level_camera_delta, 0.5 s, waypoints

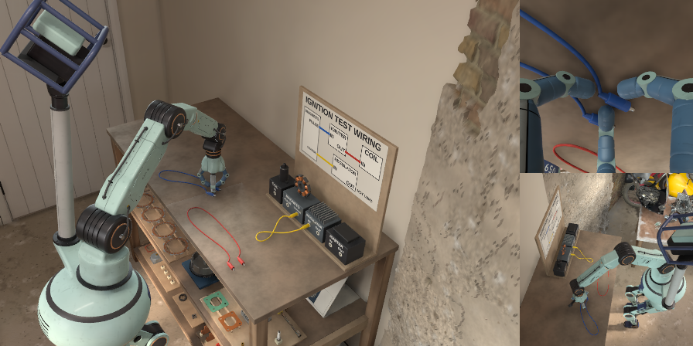R -172 1254 1628, -4 100 -8, 90 0 -44, 26, tips 0 -21 133, 18 10 132, -18 10 132. Base. Camera 1258, 1 59 81, 100 -1 0

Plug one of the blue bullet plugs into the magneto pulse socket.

R500502500500500500501t500500500i500500500m500500500 B500500500
